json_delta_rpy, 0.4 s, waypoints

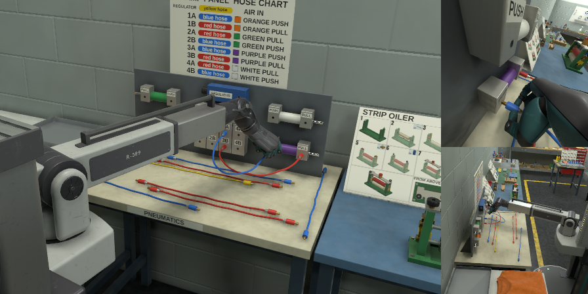R 827 -190 81, 38 16 -91, 21 -97 -9, 0, tips 18 36 104, 19 59 104, 7 32 69, -8 28 63, -17 31 55. Base. Camera -561 -793 719, 80 46 -38, 51 -86 4

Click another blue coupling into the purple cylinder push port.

{"arm": {"position": {"x": 7.5, "y": 2.5, "z": 0.5}, "thumb": {"thumb_x": 1.8, "thumb_y": 14.1, "thumb_z": -8.1}, "index": {"index_x": 4.0, "index_y": -16.0, "index_z": -11.0}, "middle": {"middle_x": 0.0, "middle_y": 0.1, "middle_z": 0.2}, "ring": {"ring_x": -0.4, "ring_y": 0.2, "ring_z": -0.9}, "little": {"little_x": 1.0, "little_y": 0.0, "little_z": 2.0}}}
